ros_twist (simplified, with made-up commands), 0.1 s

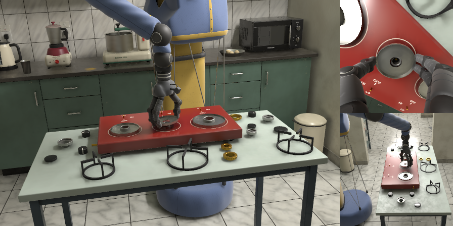R 657 -444 95, 0 1 -100, 35 -94 -1, 95, tips 0 -61 176, 15 55 178, -15 57 178. Base. Camera 1953 -950 632, -87 35 -34, 39 92 -5

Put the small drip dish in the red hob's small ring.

twist: {linear: {x: 0.002, y: -0.002, z: -0.016}, angular: {x: 0.00, y: 0.00, z: 0.00}}
gripper: {position: 0.080}
thumb: {thumb_x: 0.000, thumb_y: 0.000, thumb_z: 0.000}
index: {index_x: 0.000, index_y: 0.000, index_z: 0.000}
middle: {middle_x: 0.000, middle_y: 0.000, middle_z: 0.000}
cmd_vel: {linear: {x: 0.000, y: 0.000}, angular: {z: 0.00}}
